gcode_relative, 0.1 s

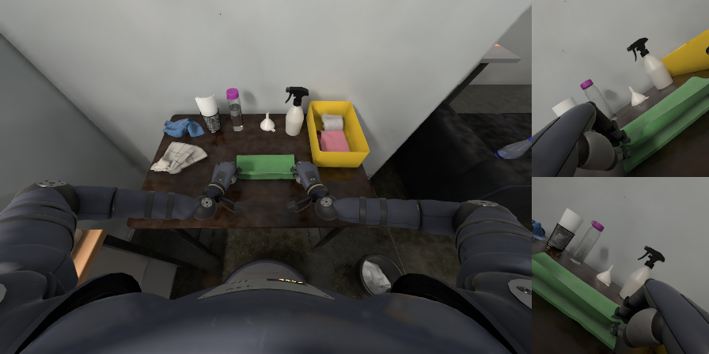R 519 -112 715, 58 23 -78, 77 15 62, 0, tips 15 39 125, 21 53 126, 3 49 126, -13 47 121, -28 49 109. L 518 111 713, 58 -23 -78, -77 15 -61, 0, tips 14 -39 125, 22 -54 127, 3 -52 128, -13 -47 122, -28 -49 109. Base. Head 0 57. Camera 120 0 1300, 54 0 -84, 0 -100 0

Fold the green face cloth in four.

T1 G91 G1 X-1.1 Y-0.1 Z1.6
T1 M100 (index) 0.8 0.6 1.0
T2 G91 G1 X-0.9 Y0.0 Z1.9
